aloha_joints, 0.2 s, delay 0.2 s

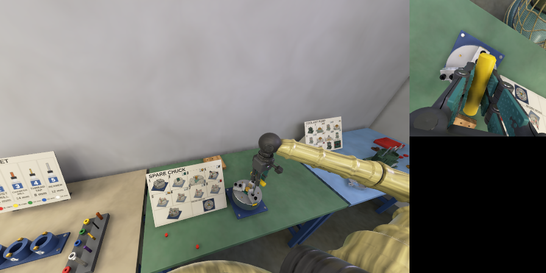R joints 130 98 49 136 86 93 -144, 441 -464 259, -1 0 -100, -7 100 0, 20. Torso joints 788. Base. Camera 131 -36 834, 76 -33 -57, -40 -92 0
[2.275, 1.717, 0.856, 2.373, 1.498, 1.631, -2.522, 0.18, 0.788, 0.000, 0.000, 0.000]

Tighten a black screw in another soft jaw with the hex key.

[2.277, 1.722, 0.850, 2.372, 1.492, 1.628, -2.073, 0.00, 0.788, 0.000, 0.000, 0.000]
